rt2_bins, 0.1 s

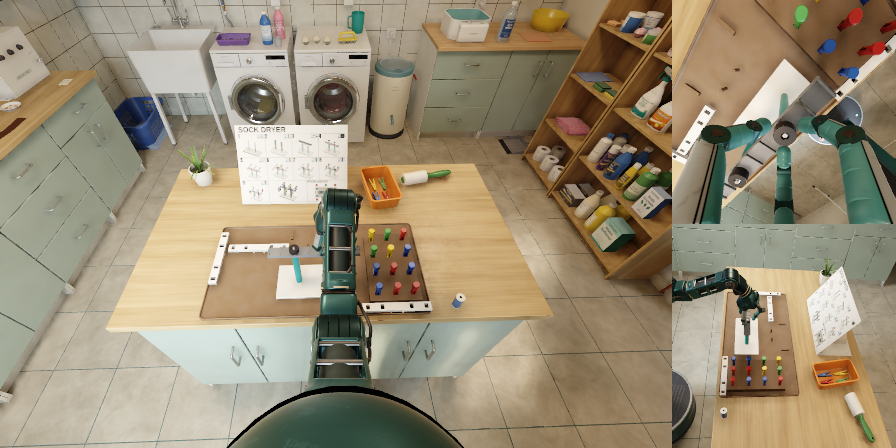R 617 56 1058, 0 0 -100, -96 -29 0, 37, tips 0 -26 152, 24 14 152, -23 13 153. Base. Head 5 49. Camera 108 6 1735, 66 5 -75, 8 -100 0

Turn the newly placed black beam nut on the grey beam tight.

0 128 127 128 128 128 171 191 128 128 128 128 128 128 128 128 128 128 128 128 128 128
